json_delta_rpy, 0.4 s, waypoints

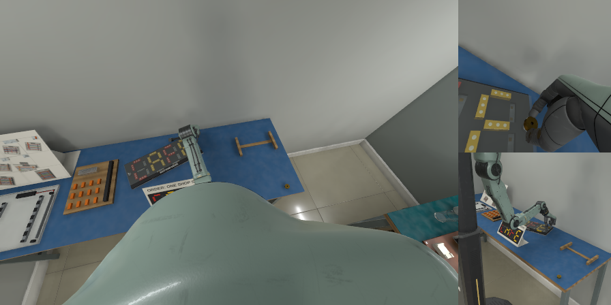R 713 53 52, 1 0 -100, 98 -18 1, 9, tips 14 37 149, 25 76 150, 8 54 84, -14 50 75. Base. Camera 96 -18 863, 50 -14 -86, -26 -96 0

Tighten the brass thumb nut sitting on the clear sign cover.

{"arm": {"position": {"x": -0.2, "y": 0.3, "z": 0.2}, "rotation": {"roll": 0.0, "pitch": 0.1, "yaw": 0.0}, "grip": 0.13, "thumb": {"thumb_x": 5.8, "thumb_y": -4.5, "thumb_z": -0.6}, "index": {"index_x": -4.2, "index_y": 5.7, "index_z": -0.9}, "middle": {"middle_x": 0.0, "middle_y": 0.0, "middle_z": -0.8}, "ring": {"ring_x": 0.0, "ring_y": 0.0, "ring_z": -0.8}}}
